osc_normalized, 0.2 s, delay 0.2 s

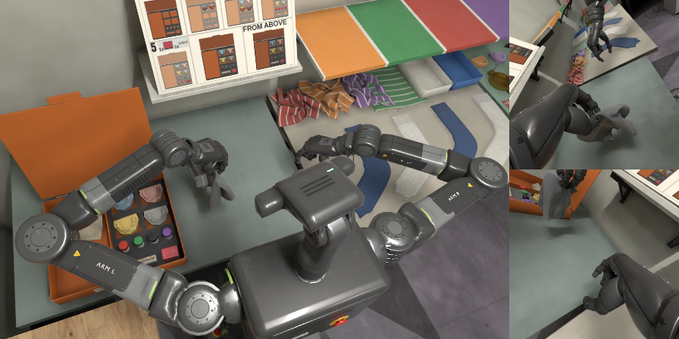R 367 -210 937, -1 17 -98, 76 64 11, 28, tips 15 17 124, 15 76 126, 6 43 74, -10 40 66, -22 40 59. L 388 85 1019, 1 -2 -100, -30 95 -3, 1, tips 15 -40 123, 21 -56 125, 5 -56 125, -13 -51 122, -28 -53 109. Base. Camera -114 215 1901, 46 -23 -86, -34 -94 7

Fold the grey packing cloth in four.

[0.000, 0.000, 0.000, 0.000, 0.000, 0.000, 0.42, 0.000, 0.000, 0.000, 0.000, 0.000, 0.000, 0.000, 0.000, 0.000, 0.000, 0.000, 0.000, 0.000, 0.000, 0.000, -0.022, 0.207, 0.037, -0.004, -0.003, 0.163, 1.00, 0.000, 0.000, 0.000, 0.000, 0.000, 0.000, 0.000, 0.000, 0.000, 0.000, 0.000, 0.000, 0.000, 0.000, 0.000, 0.000, 0.000, 0.000]
